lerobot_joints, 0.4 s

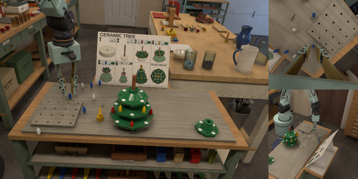R joints 11 18 126 0 36 136, 578 -106 61, 0 0 -100, -55 83 0, 28. Torso joints 5. Camera -282 -390 613, 85 -3 -52, 0 -100 6
{"j1.pos": 10.9, "j2.pos": 18.4, "j3.pos": 125.9, "j4.pos": -0.1, "j5.pos": 35.9, "j6.pos": 135.5, "grip.pos": 16, "t1.pos": 4.8}

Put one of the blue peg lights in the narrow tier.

{"j1.pos": 11.0, "j2.pos": 19.1, "j3.pos": 126.5, "j4.pos": -0.1, "j5.pos": 34.5, "j6.pos": 135.4, "grip.pos": 5, "t1.pos": 4.9}
